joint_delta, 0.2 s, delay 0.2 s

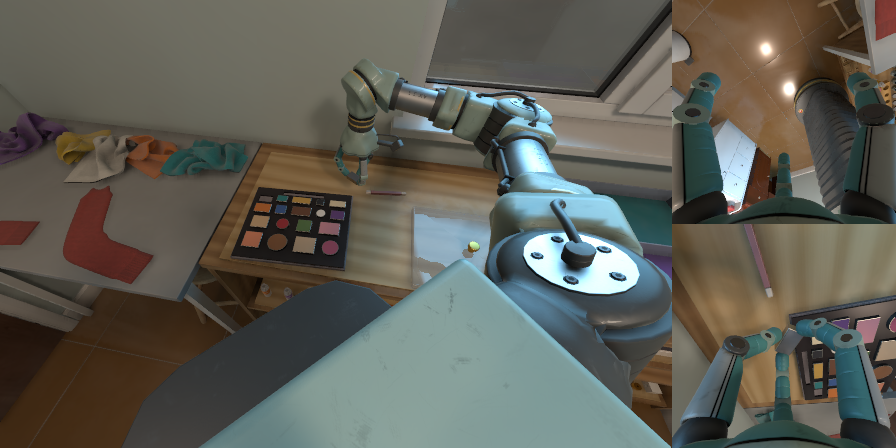R joints 67 58 -67 96 -140 115 78, 491 -379 99, 0 0 -100, -15 99 0, 28, tips 0 -11 148, 24 10 146, -25 12 147. L joints 130 70 -111 86 -131 139 -83, 426 510 342, -1 0 -100, 70 -71 0, 142, tips 0 82 147, 71 -41 147, -71 -41 147. Torso joints 355. Base. Head -34 54. Camera 86 -40 600, 48 -32 -81, -56 -83 0

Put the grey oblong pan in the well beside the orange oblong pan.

R561306435371480493392485t500500500i489499497m510498497 L501501500501500500500500 B500500500
